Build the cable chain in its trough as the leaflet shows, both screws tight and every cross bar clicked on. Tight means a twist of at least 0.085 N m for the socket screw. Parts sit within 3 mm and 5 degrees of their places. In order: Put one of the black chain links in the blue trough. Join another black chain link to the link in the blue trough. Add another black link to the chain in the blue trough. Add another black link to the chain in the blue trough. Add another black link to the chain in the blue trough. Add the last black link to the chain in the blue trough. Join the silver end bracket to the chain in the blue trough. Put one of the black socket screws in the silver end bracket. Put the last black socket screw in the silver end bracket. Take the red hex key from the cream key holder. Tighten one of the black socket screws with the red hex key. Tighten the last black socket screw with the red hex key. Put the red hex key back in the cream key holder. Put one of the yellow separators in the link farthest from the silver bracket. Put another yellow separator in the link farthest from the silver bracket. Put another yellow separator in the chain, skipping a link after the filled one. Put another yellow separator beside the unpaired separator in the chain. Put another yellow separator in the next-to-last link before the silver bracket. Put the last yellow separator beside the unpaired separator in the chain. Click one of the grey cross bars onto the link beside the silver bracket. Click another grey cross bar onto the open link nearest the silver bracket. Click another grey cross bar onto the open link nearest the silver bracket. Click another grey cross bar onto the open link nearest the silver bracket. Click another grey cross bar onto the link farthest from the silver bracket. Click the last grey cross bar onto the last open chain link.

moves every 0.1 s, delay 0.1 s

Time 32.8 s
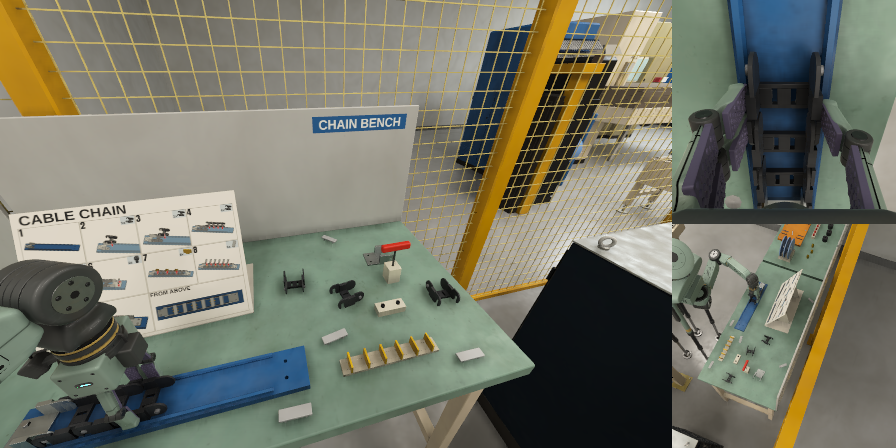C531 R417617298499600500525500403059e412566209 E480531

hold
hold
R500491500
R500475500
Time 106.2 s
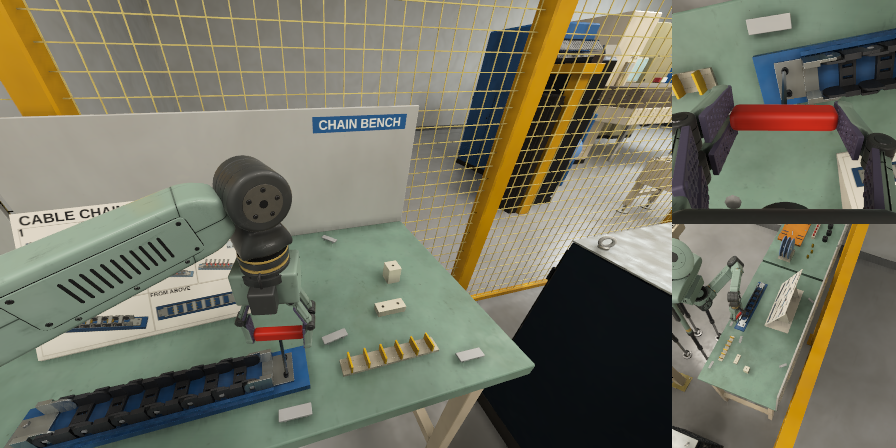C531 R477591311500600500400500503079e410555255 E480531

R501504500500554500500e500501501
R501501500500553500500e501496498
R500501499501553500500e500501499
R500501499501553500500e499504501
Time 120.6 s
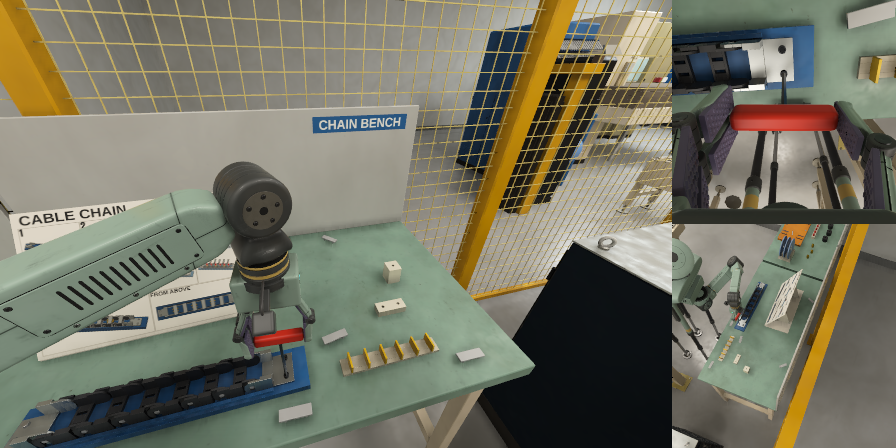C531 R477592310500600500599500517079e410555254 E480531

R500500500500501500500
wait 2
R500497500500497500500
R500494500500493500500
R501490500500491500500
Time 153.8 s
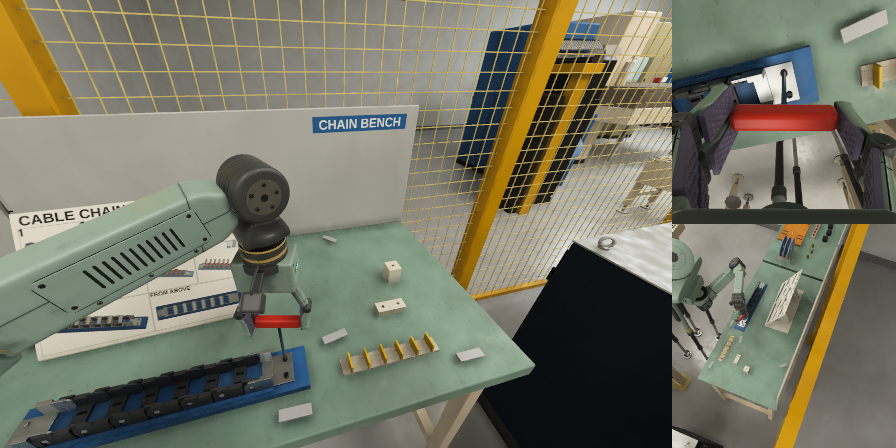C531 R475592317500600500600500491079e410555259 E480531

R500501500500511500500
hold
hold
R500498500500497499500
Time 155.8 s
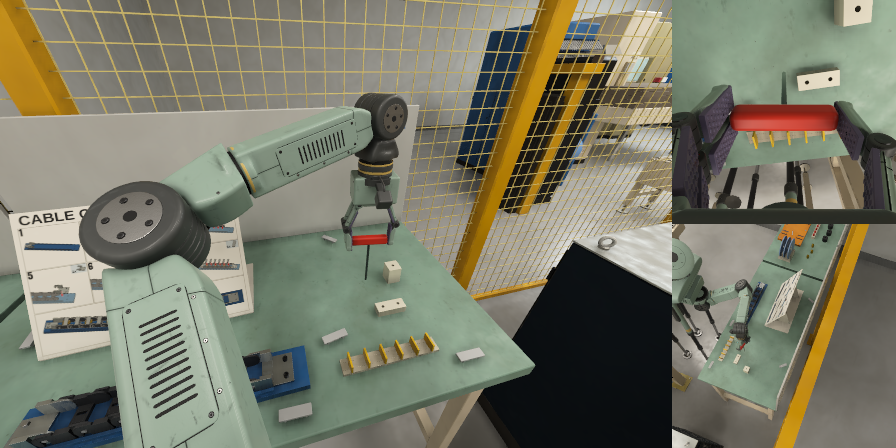C531 R522578362500600499599500513079e456541311 E480531

R536501534501493500500
R528503527502494500500
R521506521501495500500
R513508513
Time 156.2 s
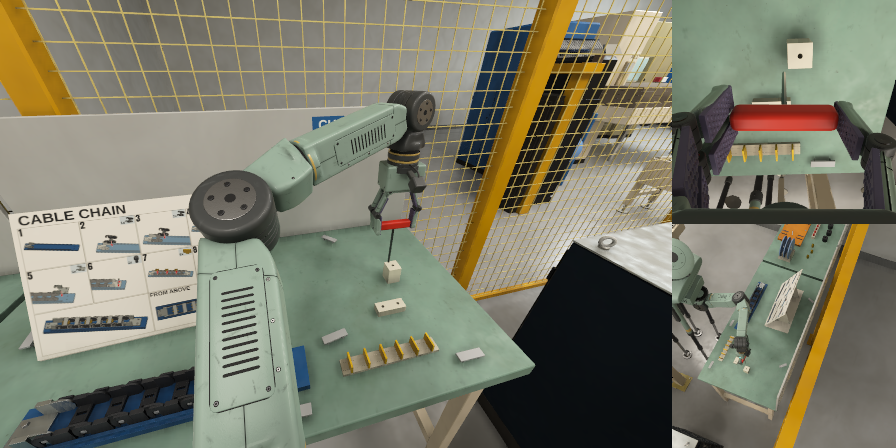C531 R535578375500600499598500522079e470542318 E480531

R506508507501499499500
R501505502
R500502500
hold
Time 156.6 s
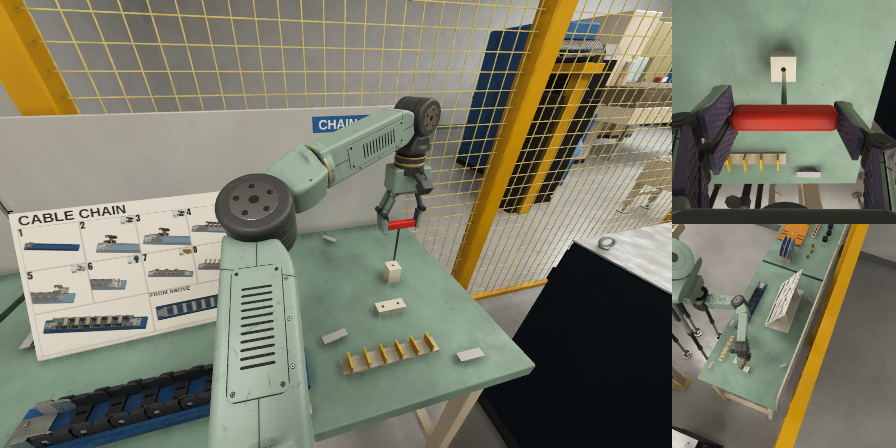C531 R539581378501600500597499524079e474544320 E480531

hold
R499503500
R499506500
R499508500
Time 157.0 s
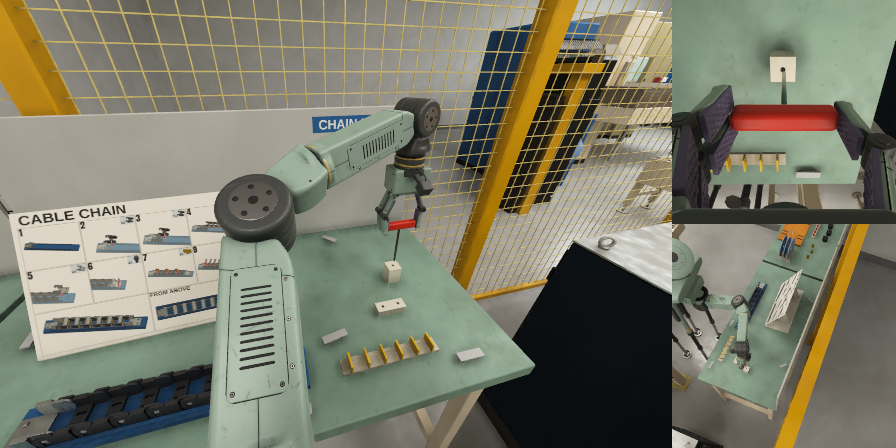C531 R539581379501600500597499524079e474544320 E480531

R500508500
R500507500
R500506500
hold
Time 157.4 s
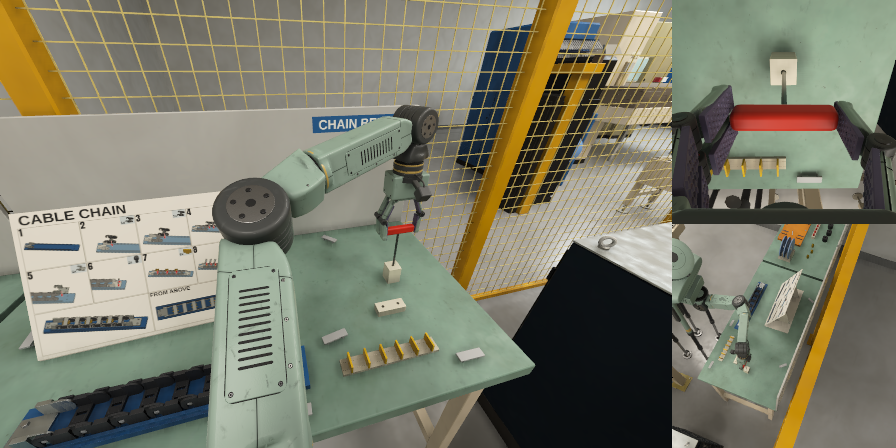C531 R539585379501600500597499524079e473546321 E480531

hold
hold
R500507500
R500514500
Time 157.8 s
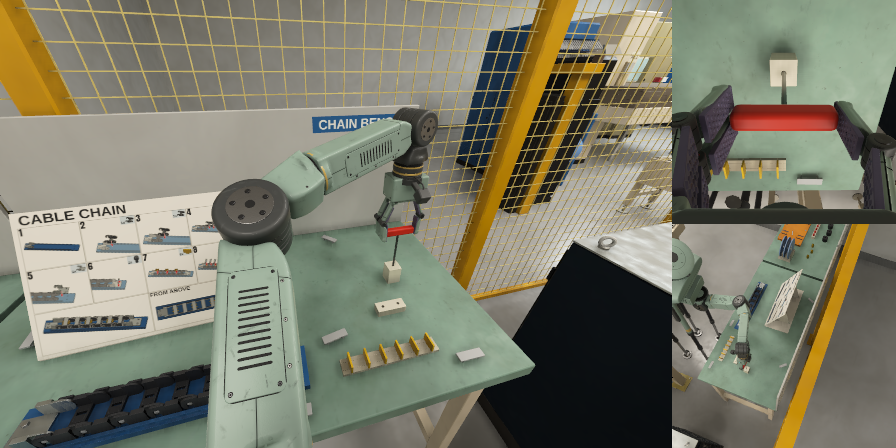C531 R539586379501600500597499524079e472546321 E480531

R499520500
R499522500
R500519500
R501513500500500500513
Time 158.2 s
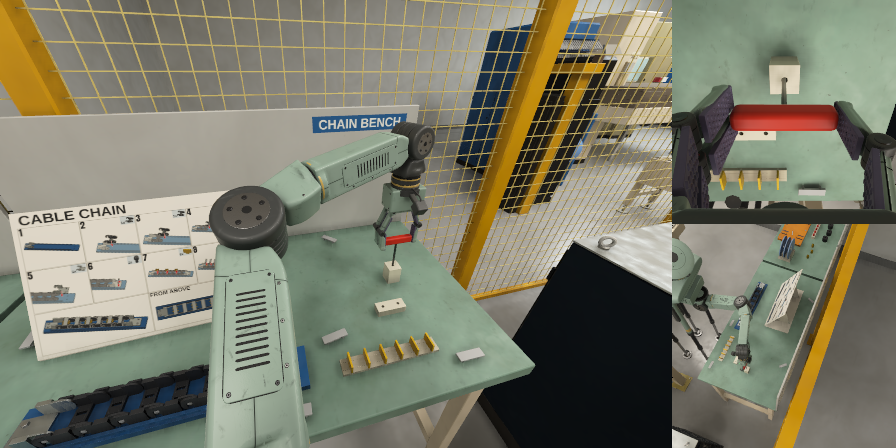C531 R539595379501600500597499524079e470550322 E480531

R500506500
hold
hold
hold
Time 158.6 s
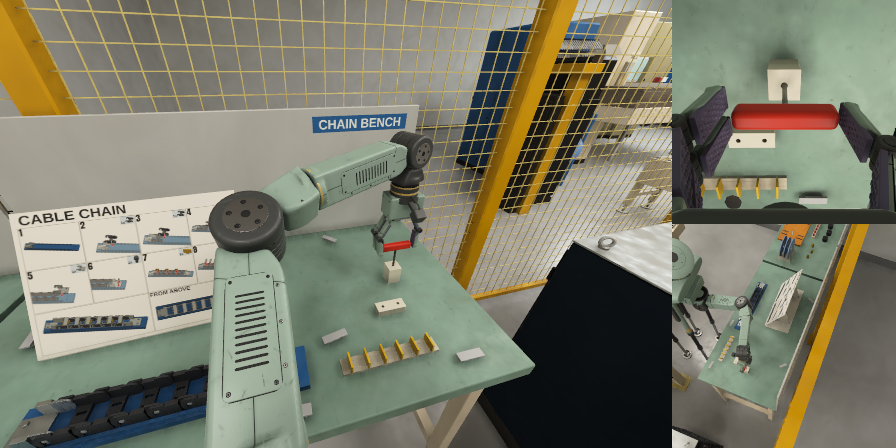C531 R539597379501600500597499524091e469551322 E480531

hold
hold
R500482500
R499468497500500500489e506483494
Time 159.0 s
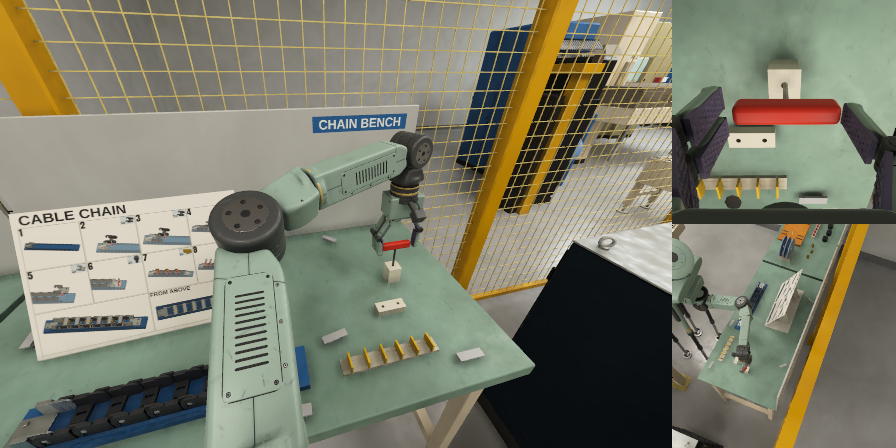C531 R539596378501600500597499524092e469551322 E480531

R493475484
R484492469500500500466
R476507457e456507486
R473513448500500500460e451512483
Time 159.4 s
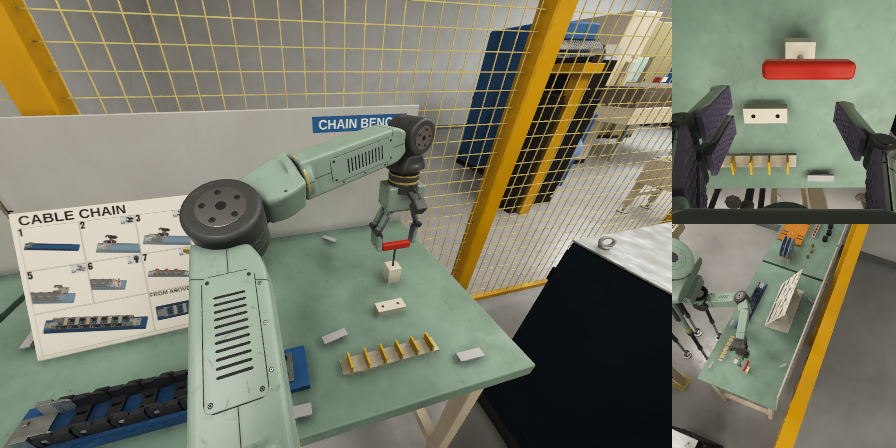C531 R534588370501600501597499525077e465545318 E480531

R471518445499500500466
R471520444499500500460
R472522445499500500464
R472523447498500501468
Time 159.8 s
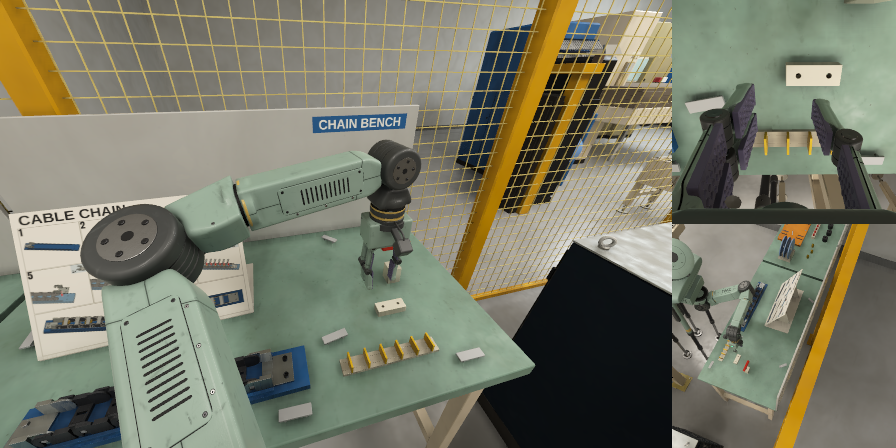C531 R522596346501600502597499525042e443549308 E480531

R472525447
R473526449
R478525456
R483523466
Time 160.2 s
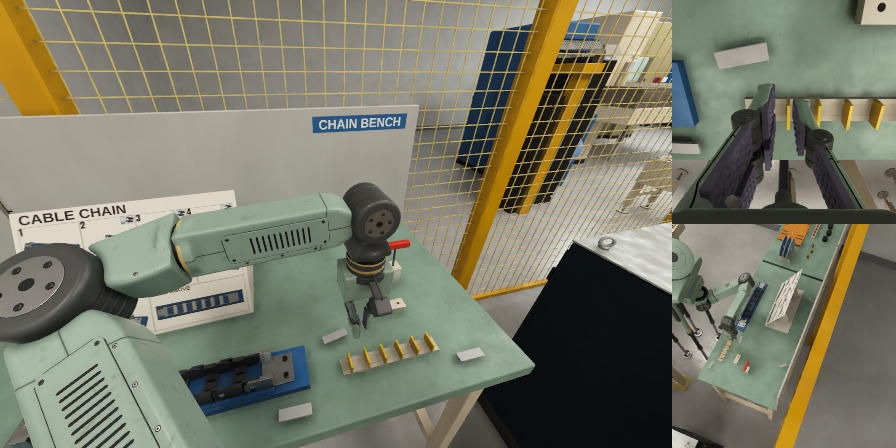C531 R511607324500600501597500525014e427553295 E480531

R490519479
R495514490
R498508497
hold
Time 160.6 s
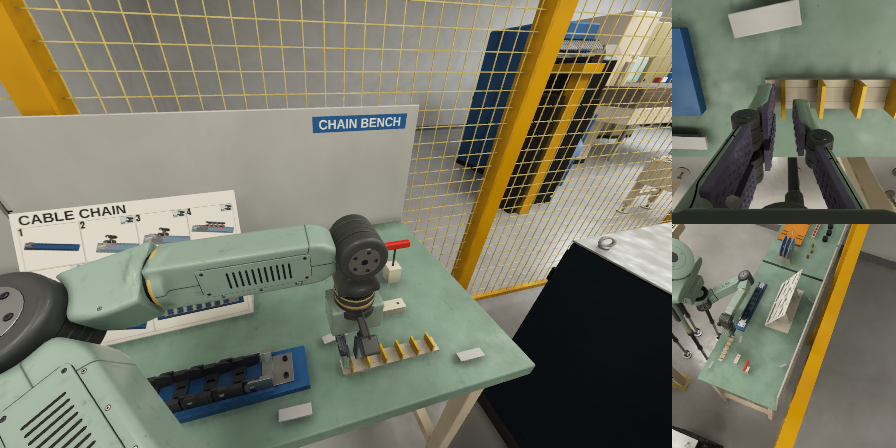C531 R507614316500600500597500525014e421558288 E480531

hold
hold
R500502500
R500505500
R501507500
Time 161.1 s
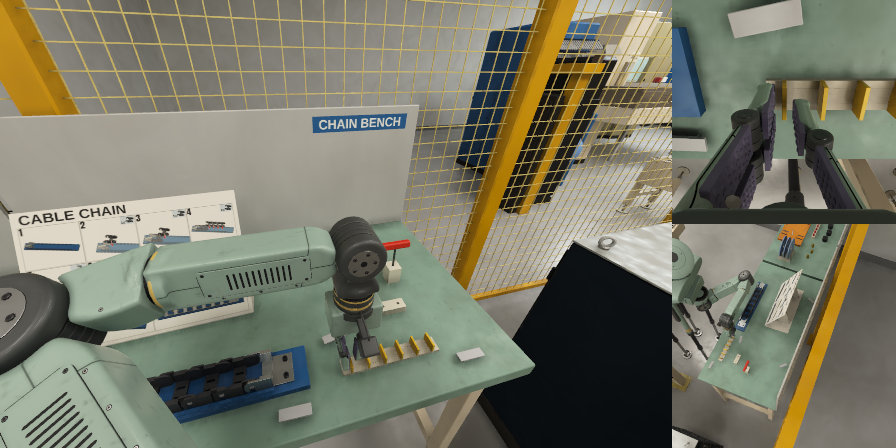C531 R507615316500600500597500525014e421558288 E480531

R501507500
R500505500
hold
R500501500
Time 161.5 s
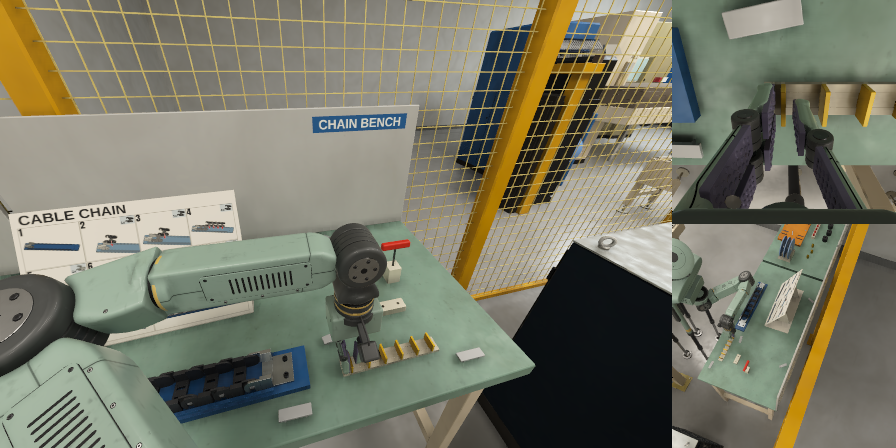C531 R507617316500600500597500524014e421559289 E480531

hold
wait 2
R500500500500500500486
hold
hold
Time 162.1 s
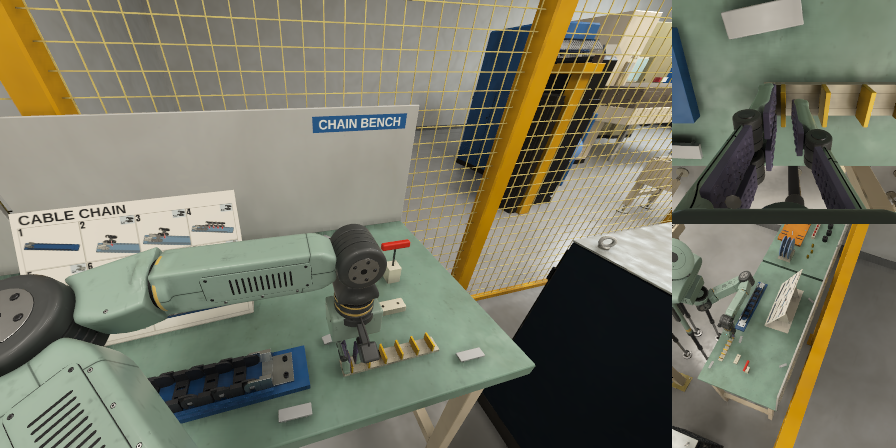C531 R507617316500600500597500525010e421560289 E480531

hold
hold
hold
R500491500
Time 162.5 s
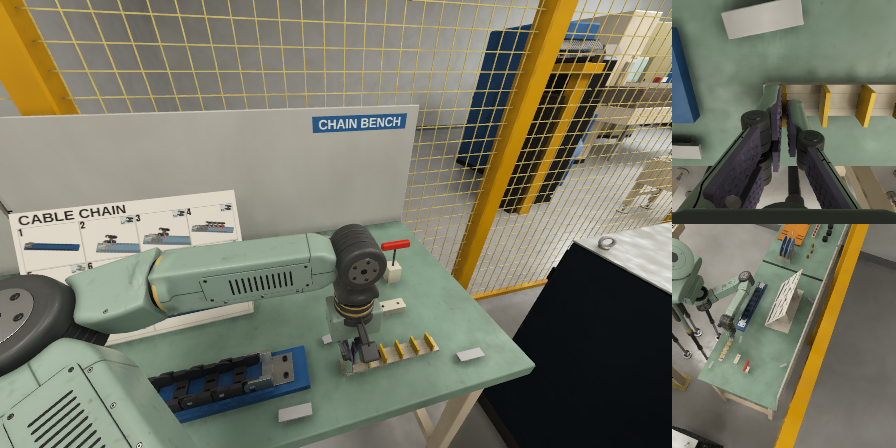C531 R507617316500600500597500525003e421560289 E480531

R500475500
R491469498500496500500
R476477495500490499500
R460486492500484498500e476503453
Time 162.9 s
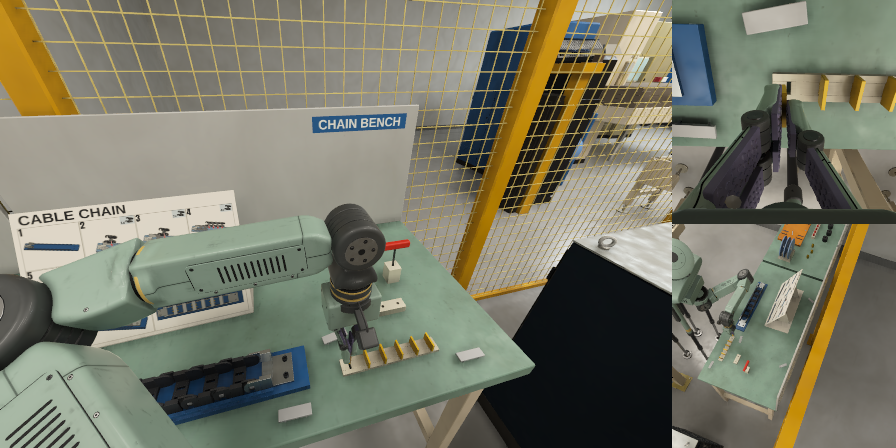C531 R502607315501600500595499531003e418557282 E480531

R447488489500479499500e471507438
R442489488501477499500e476510432
R439488488501476499500e482512431
R440488488500476499500e492500429
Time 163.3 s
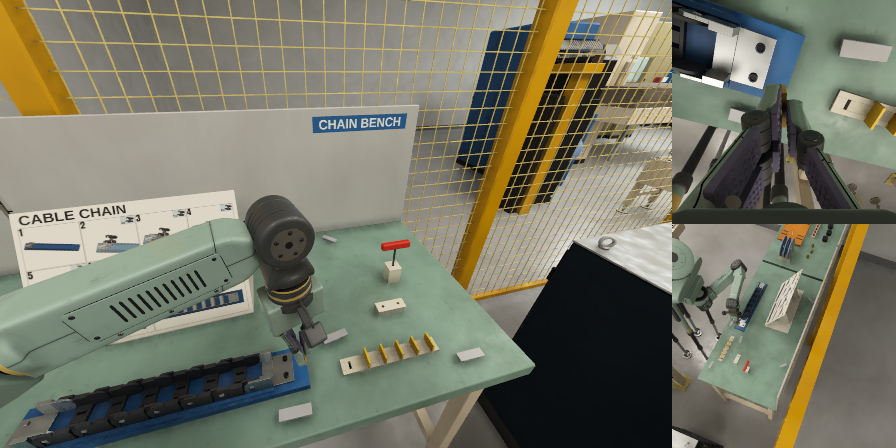C531 R481603311503600502582496557003e409560261 E480531

R439489488500475500500e500492428
R439492488501476500500e504499437
R438494488501476500500e508499440
R437498488501475500500e514493444
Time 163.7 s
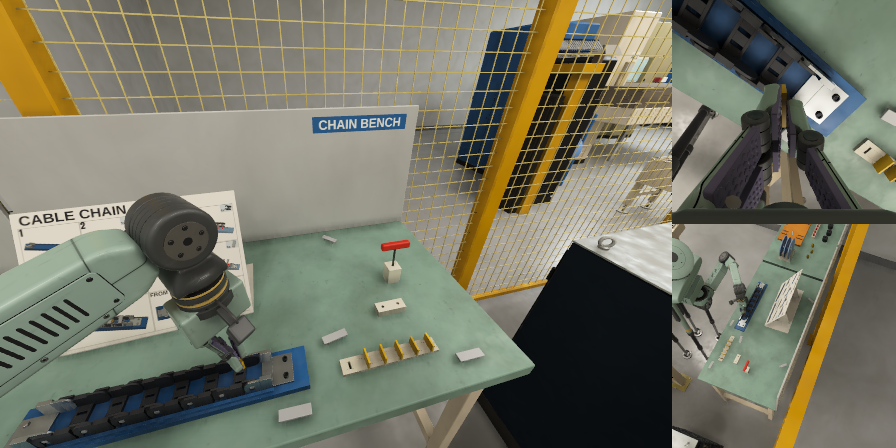C531 R455598306504600505556494583003e408561231 E480531

R439501488502475500500e514497454
R439504488502475500500e511505463
R438507488502475500500e510507470
R437507489502475501500e508507477
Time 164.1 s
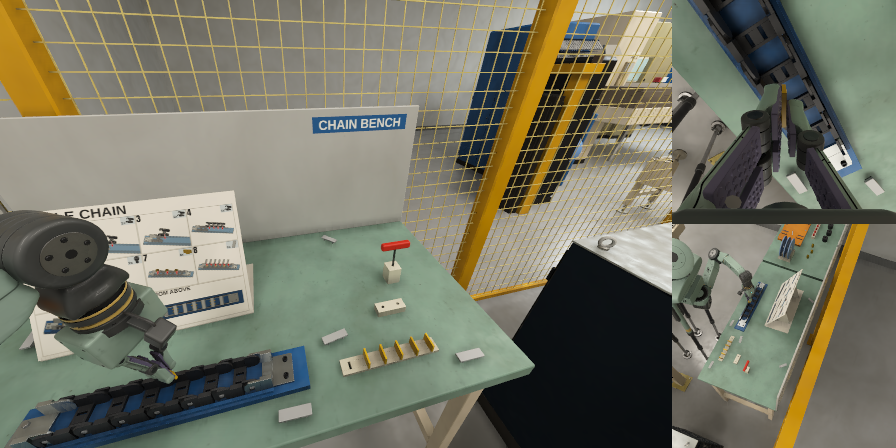C531 R428599300503600508522491597003e413561210 E480531

R438507489502475501500e507505482
R442507489501477501500e505503488
R446508490501478502500
R461513493501484502500
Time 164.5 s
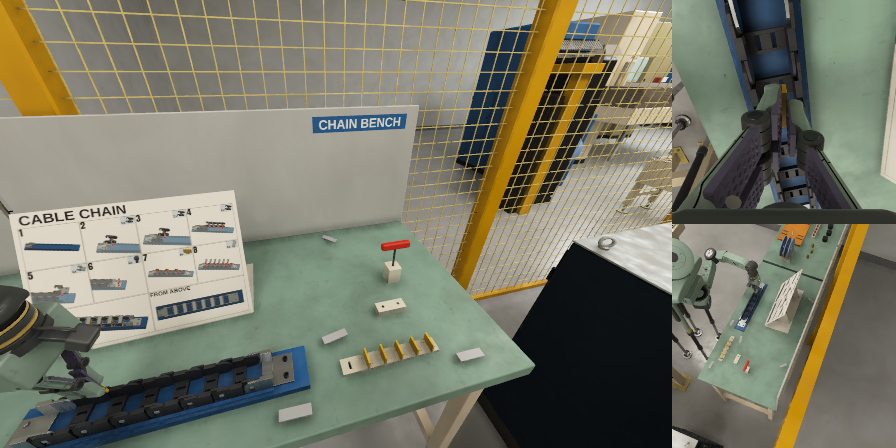C531 R402602295500599511487489598003e416564202 E480531

R480521497501492501500
R493522499500497501500
R498517500
R500511500
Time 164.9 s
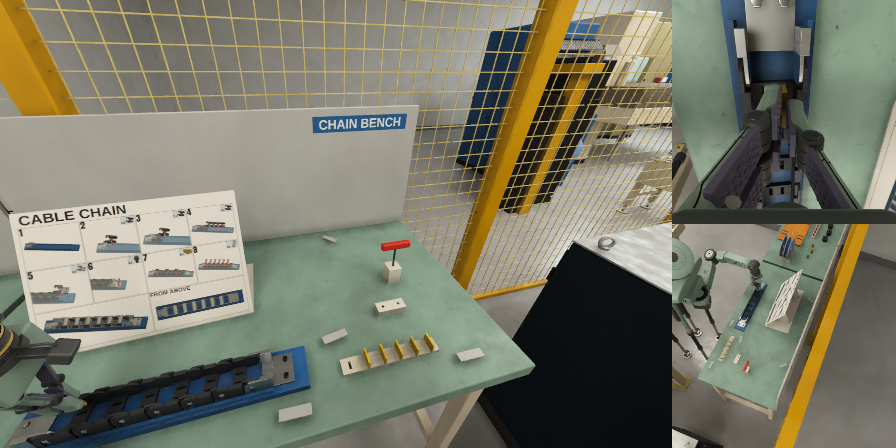C531 R394610294497599512475488596003e416567200 E480531

hold
hold
hold
R500501500503499501500
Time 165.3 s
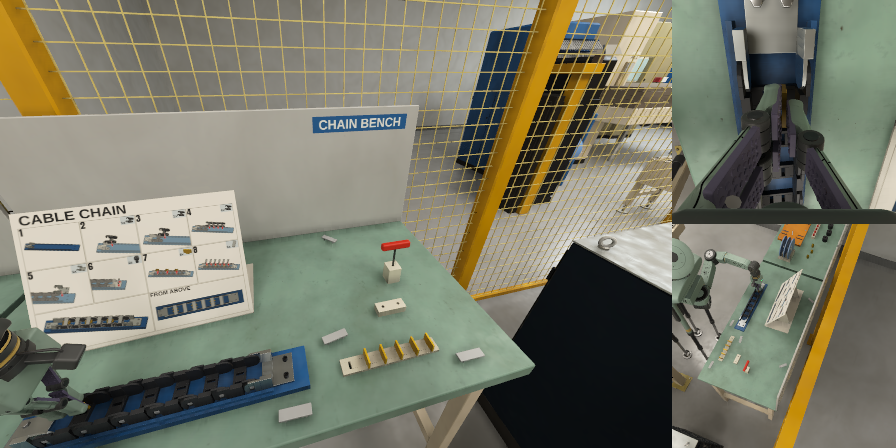C531 R394612294497599512476488596003e416569200 E480531

R500502499506499501500
R500502499
R501502499
hold
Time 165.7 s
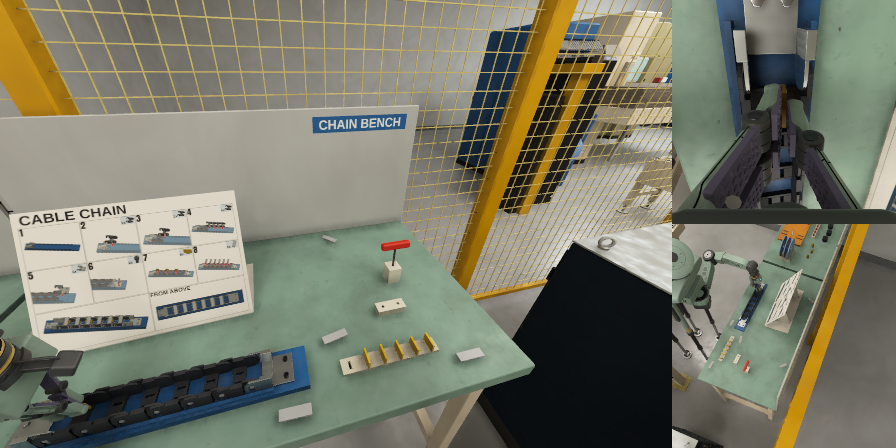C531 R395612293496598517475482595003e417571197 E480531

R500501499
R500501499499500500500
R500501499497500500500
R500501501495500499500
R499501502494500498500
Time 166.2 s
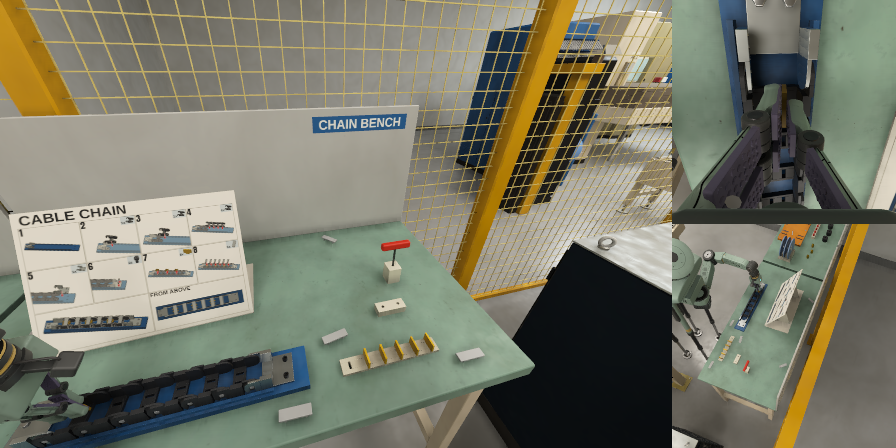C531 R395613293496599515475485596003e416570198 E480531

R500500502496500499500
R500500501
hold
hold
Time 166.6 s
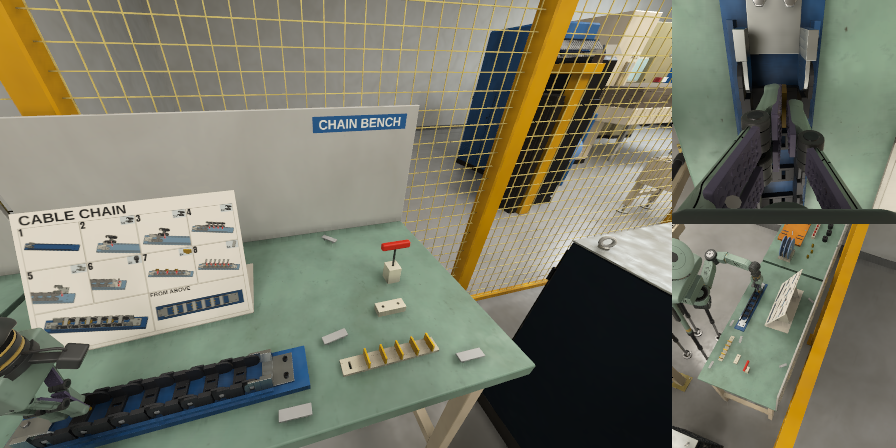C531 R395613294497599510475490596003e415568201 E480531

R500500500500500500510
R500500500500500500503
hold
hold
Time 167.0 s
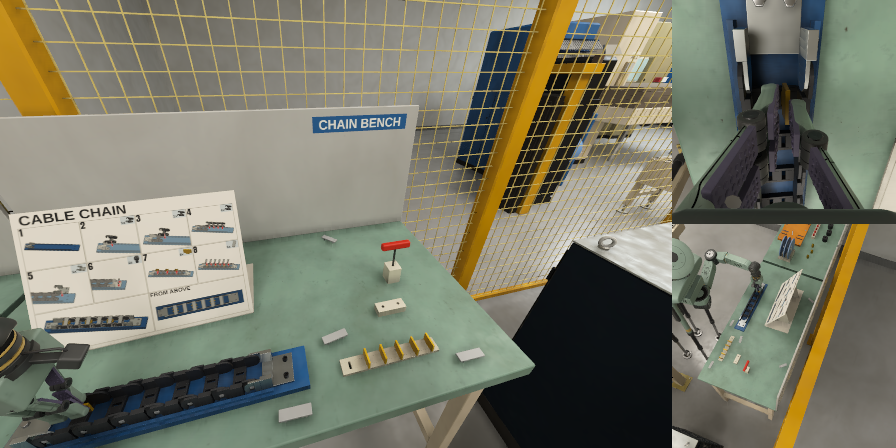C531 R395613294497599510475490596008e416568201 E480531

hold
hold
hold
R500491500
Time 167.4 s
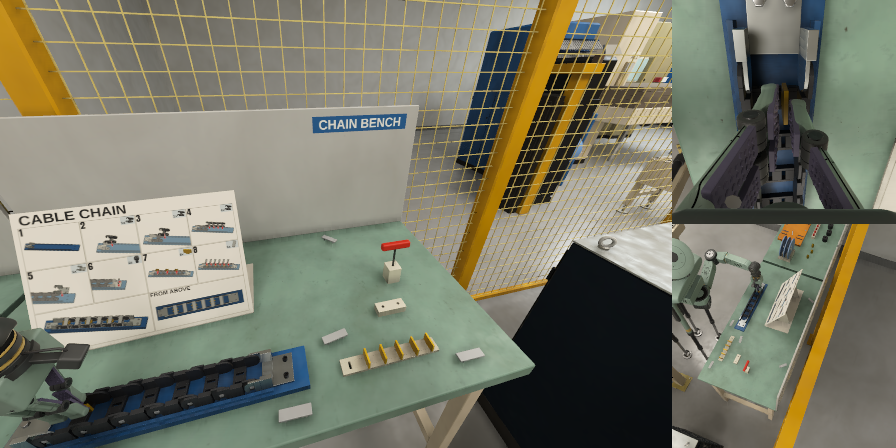C531 R395613294497599510475490596008e416568201 E480531

R503483501500499500500
R515483503499494500500
R531488506499488499500
R546492510499483499500
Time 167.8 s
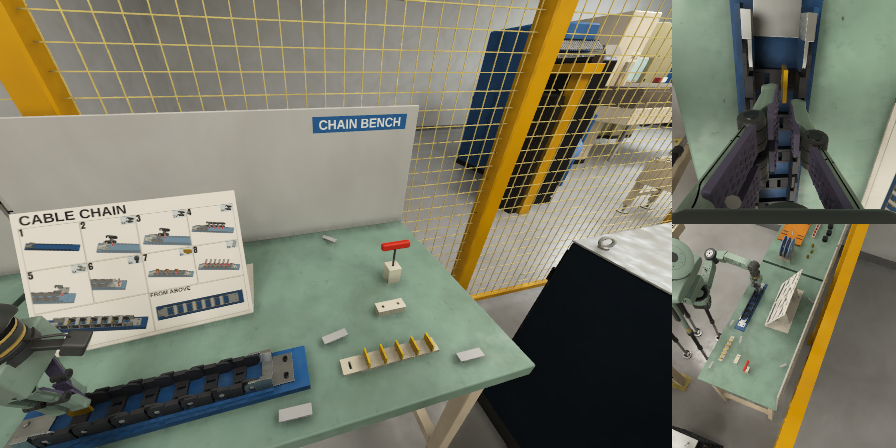C531 R401607295497600509466491594008e416563202 E480531

R556495512499480499505
R559498512499478499500
R559499511499478499500
R560500512499478498500e495486525
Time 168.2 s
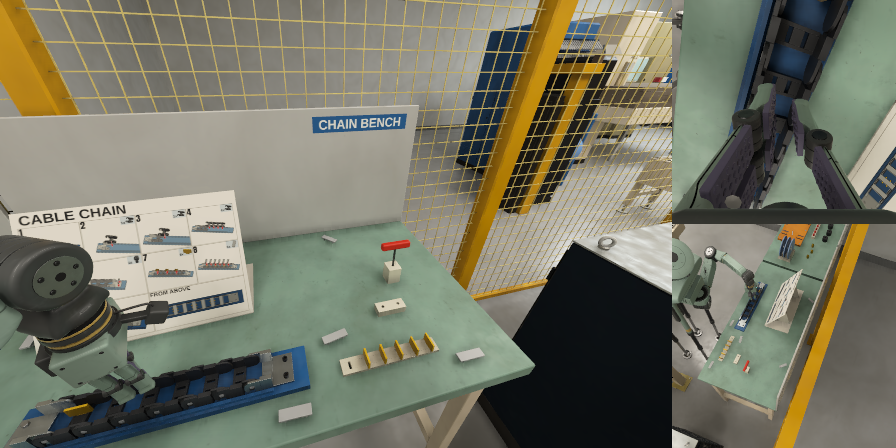C531 R426605300495600506438492578013e417553207 E480531

R560500513499477498500e490493533
R559501512499478498500e487499540
R560502512499478498500e487499546
R559502512500478498500e490500553
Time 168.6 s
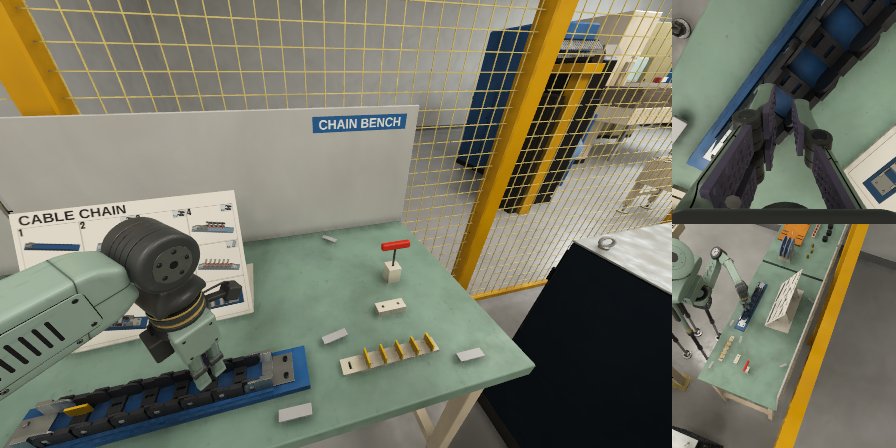C531 R449605305495600503418494557013e414551219 E480531

R561503513500477498500e492501560
R560503513500478497500e496504565
R559503512500478497500e501505568
R560505512500478498500e508505573
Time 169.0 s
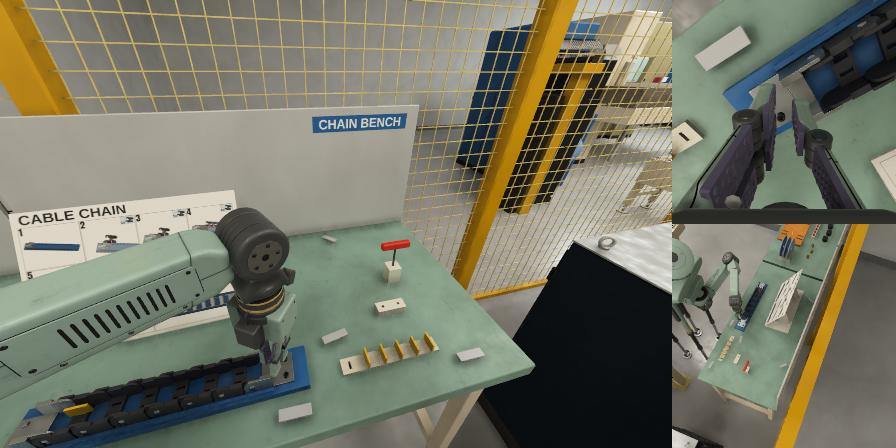C531 R475607310496600501404496527013e411550245 E480531

R560506513500478498500e515505574
R559506513500478497500e522507571
R556507512500479497500e526507564
R549508510500482498500e527504553
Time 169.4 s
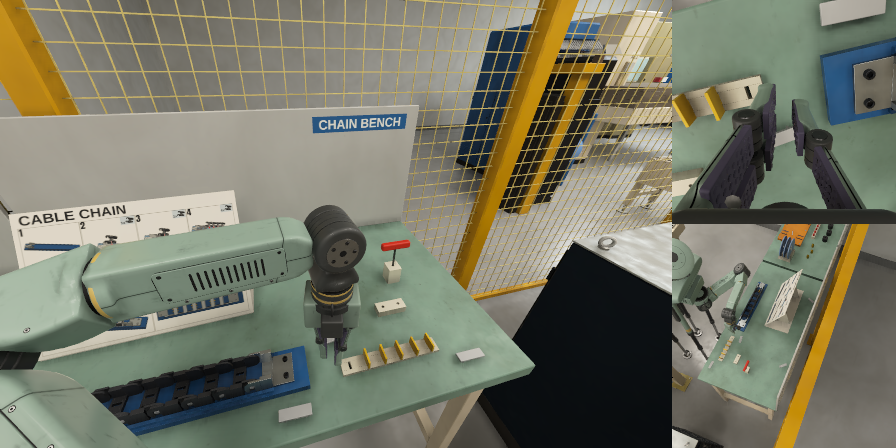C531 R503610316498600500401498490013e420552283 E480531

R539508508501486498500e523509542
R524509505501491498500e514511526
R511510503500496499500
R504506502
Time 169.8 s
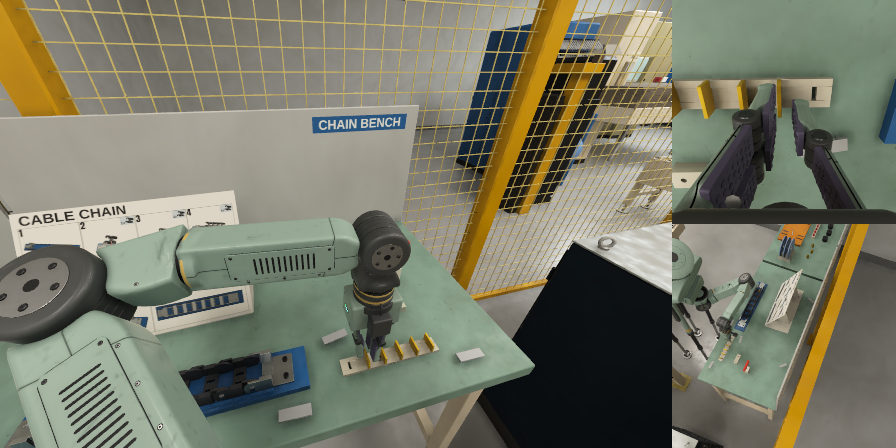C531 R515614318499600500403499476013e428555296 E480531

R501502501
hold
hold
R500502501
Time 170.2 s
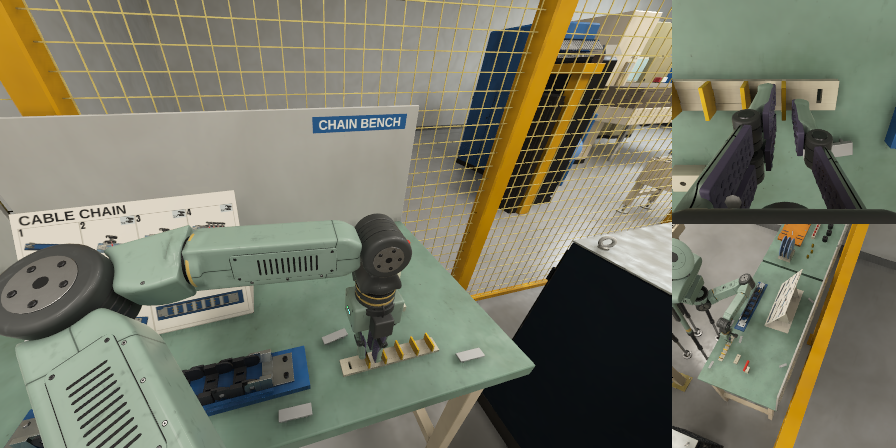C531 R515614318500600500403500476013e428555296 E480531

R500505501500500499500
R500507500
R500506500
R500505500
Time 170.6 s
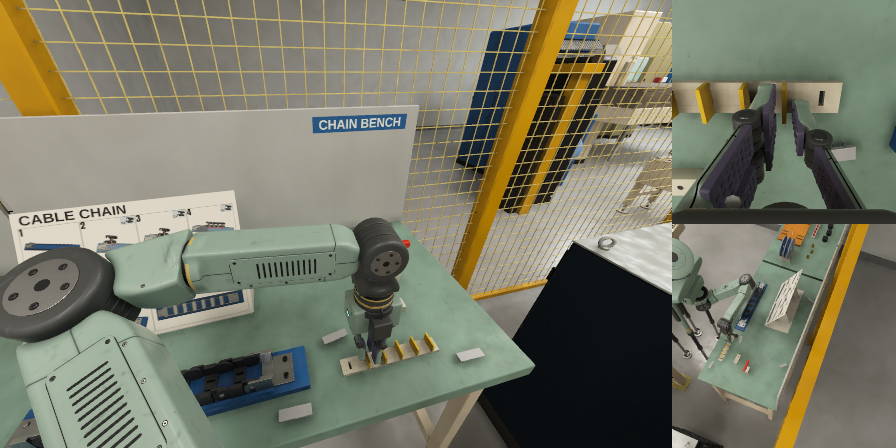C531 R515616319501600500403501476013e427556296 E480531

hold
hold
R500500500
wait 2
R500500500501500500487
hold
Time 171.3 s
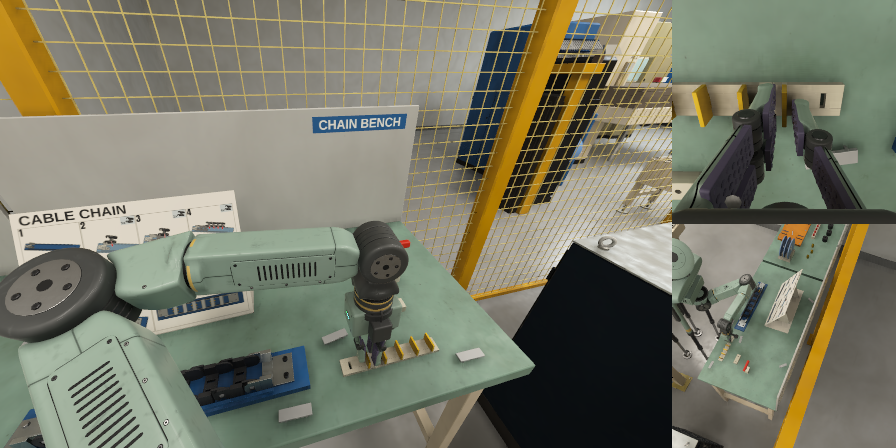C531 R515617319501600500403501476013e427556296 E480531

hold
hold
hold
hold
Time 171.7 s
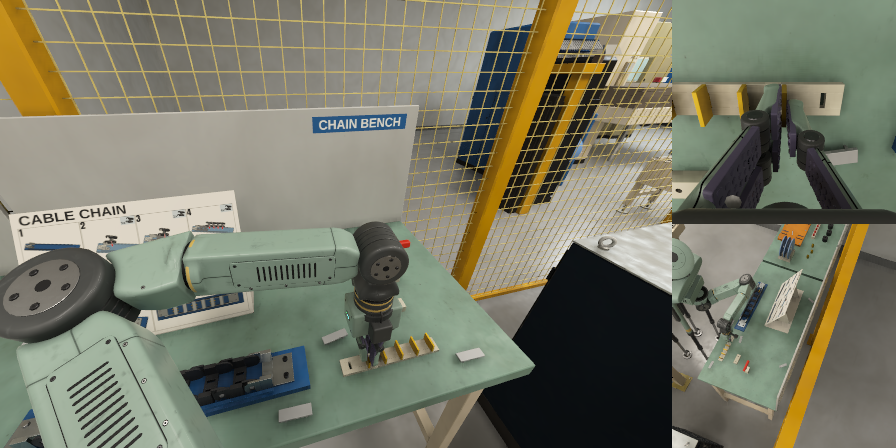C531 R515617319501600501403501476003e427556296 E480531

R500491500
R500476500
R490471498499496500500
R474477494499490501500
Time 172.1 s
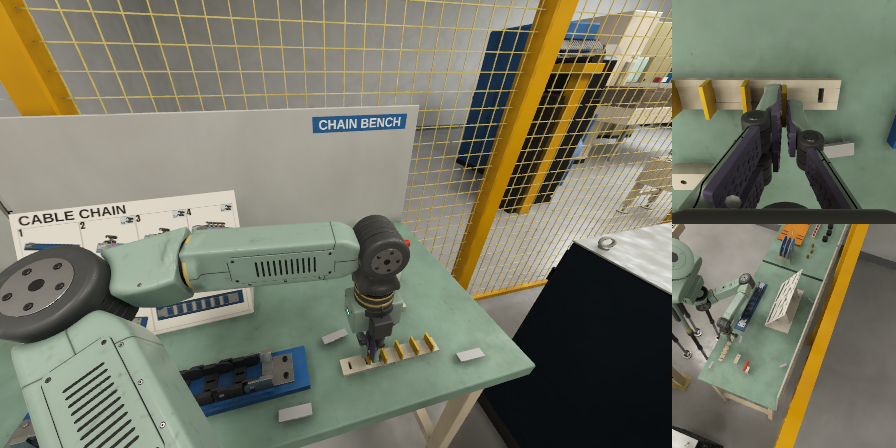C531 R515613319501600501403501476003e427554295 E480531

R456485491499484502500e473501459
R444489488499479502500
R438489486499477502500
R435488485499476502500
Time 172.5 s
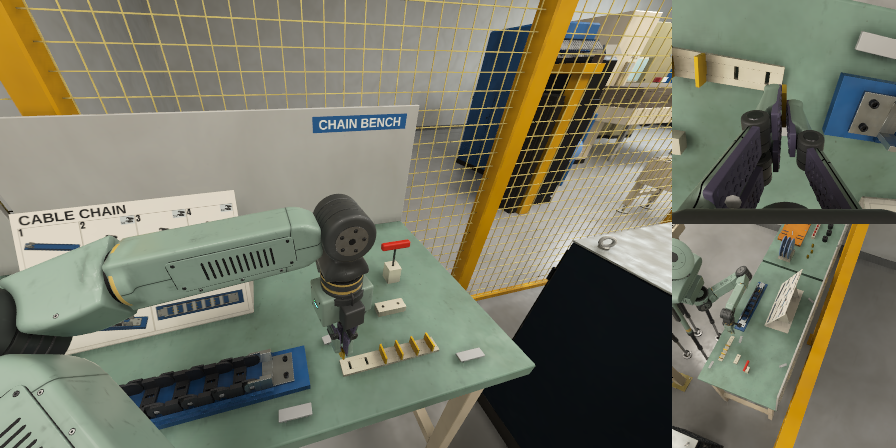C531 R498605315499600500411499455003e417554278 E480531

R435488485498476502500e482508435
R435489486497475502500e489505437
R436492486497476502500e499492435
R435495485498476503500e505491439
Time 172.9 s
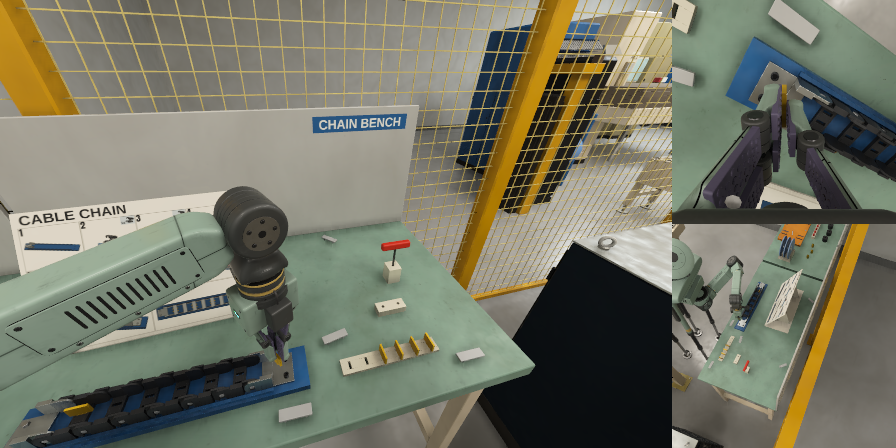C531 R470600309499600497433497426003e408557248 E480531

R435498485498475503500
R434501486498475502500
R436503486498476501500e513490459
R435504486498476502500e514487466
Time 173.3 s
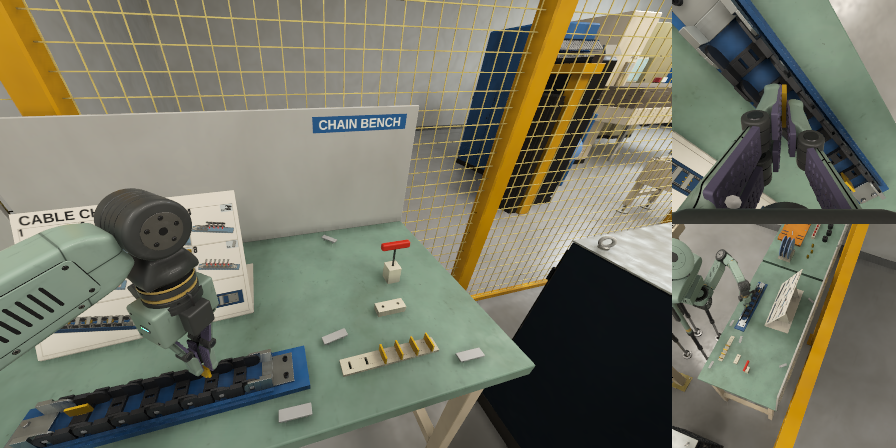C531 R439599301499600493468493405003e412555220 E480531

R435504486498476502500e509495477
R434506486498475501500
R437507486498476501500
R442508487498479501500
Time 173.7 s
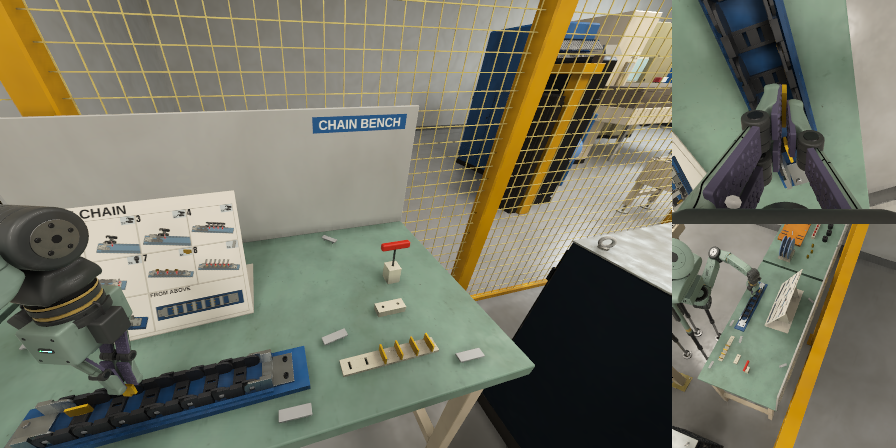C531 R415600296501600490500490400003e414554213 E480531

R457513491498484502500
R474522495499490501500
R489524498500496501500
R496518499
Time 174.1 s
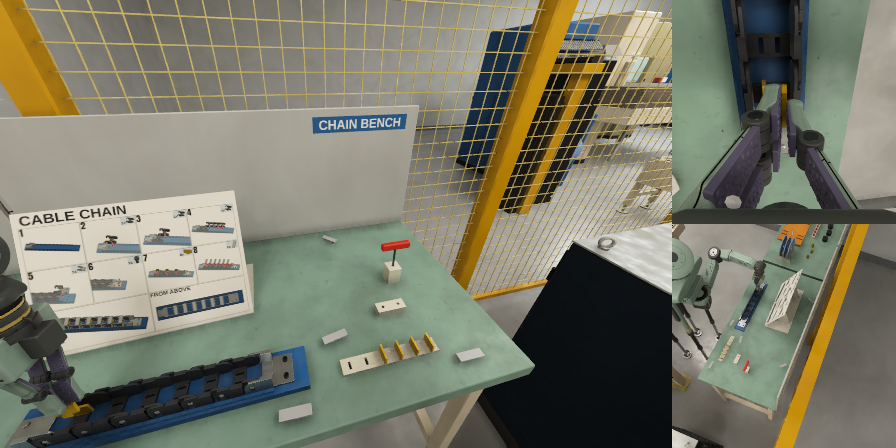C531 R396606292504599488524488404003e414557211 E480531

R499511500
hold
hold
hold
